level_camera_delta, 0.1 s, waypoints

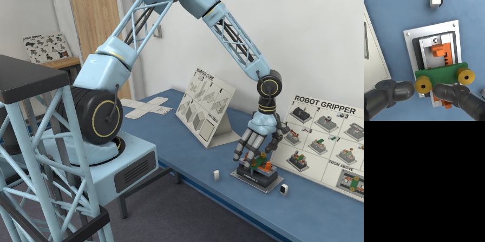R 268 620 940, -3 100 -1, -88 -3 -48, 24, tips 0 -26 158, 30 100 174, 0 22 161, -30 100 173. Base. Camera 717, -3 44 90, 100 6 0

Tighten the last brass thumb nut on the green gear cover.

R501500499500408499502t500500500i500524484m500501500r500524484 B500500500
